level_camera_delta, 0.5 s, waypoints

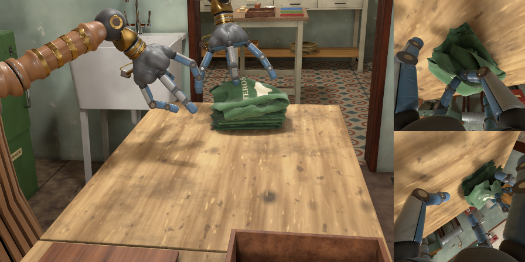R -46 373 1337, 64 74 20, 73 -67 14, 69, tips 0 -44 179, 146 0 157, 0 45 179, -146 0 158. L 107 377 1490, 16 93 -32, 3 32 95, 0, tips 0 12 176, 116 0 177, 0 -7 173, -115 0 177. Camera 500, -1 34 94, 100 3 0

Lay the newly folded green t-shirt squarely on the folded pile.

R500500500500500500501t500500500i500500501m500500500r500500500 L506502529482502501499t500481487i500500500m500524482r500500500
